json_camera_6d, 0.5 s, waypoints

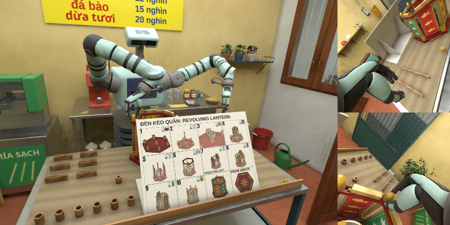R -152 18 839, -6 98 21, -92 3 -40, 5, tips 14 26 104, 14 50 106, 6 38 53. L 301 -28 1081, -4 94 33, 12 -32 94, 29, tips 12 -19 104, 17 -60 106, 3 -60 105. Base. Camera 510, 3 -94 -33
{"right": {"position": [-0.152, 0.018, 0.839], "rotation": [0.395, 0.215, -0.893, -0.917, 0.033, -0.398], "gripper": 0.005, "thumb": [0.014, 0.026, 0.104], "index": [0.014, 0.050, 0.106], "middle": [0.006, 0.038, 0.053]}, "left": {"position": [0.301, -0.028, 1.081], "rotation": [-0.992, -0.073, 0.104, 0.122, -0.320, 0.940], "gripper": 0.029, "thumb": [0.012, -0.019, 0.104], "index": [0.017, -0.060, 0.106], "middle": [0.003, -0.060, 0.105]}, "base": [0.000, 0.000, 0.000]}

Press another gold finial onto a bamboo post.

{"right": {"position": [-0.153, 0.019, 0.839], "rotation": [0.394, 0.212, -0.894, -0.918, 0.045, -0.394], "gripper": 0.000, "thumb": [0.015, 0.035, 0.102], "index": [0.015, 0.042, 0.103], "middle": [0.006, 0.037, 0.054]}, "left": {"position": [0.300, -0.028, 1.080], "rotation": [-0.992, -0.073, 0.104, 0.122, -0.320, 0.940], "gripper": 0.029, "thumb": [0.012, -0.018, 0.104], "index": [0.017, -0.060, 0.106], "middle": [0.003, -0.060, 0.105]}, "base": [0.000, 0.000, 0.000]}
